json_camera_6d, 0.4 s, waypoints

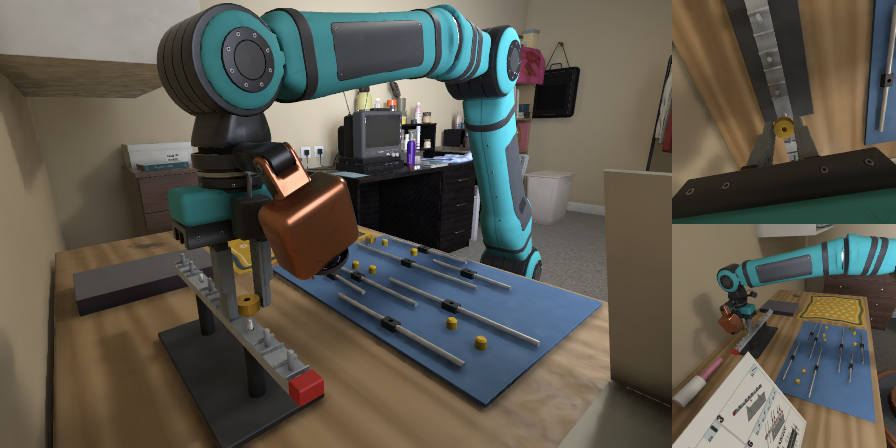R -94 78 371, 3 96 27, 79 -19 59, 26. Base. Camera 303, -3 -96 -27
{"arm": {"position": [-0.094, 0.078, 0.371], "rotation": [-0.618, -0.197, 0.761, 0.785, -0.191, 0.589], "gripper": 0.026}, "base": [0.000, 0.000, 0.000]}

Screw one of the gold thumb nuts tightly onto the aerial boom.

{"arm": {"position": [-0.094, 0.080, 0.373], "rotation": [-0.618, -0.197, 0.761, 0.785, -0.191, 0.589], "gripper": 0.000}, "base": [0.000, 0.000, 0.000]}
